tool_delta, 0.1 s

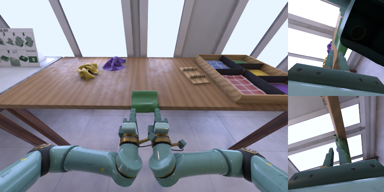R 60 362 283, 0 7 100, -5 100 -7, 16. L -49 362 283, 1 7 100, 5 100 -7, 16. Base. Head 0 42. Camera 383, 0 67 74, 100 0 0

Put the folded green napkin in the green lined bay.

R500501500 L500501500500500500500 E501500
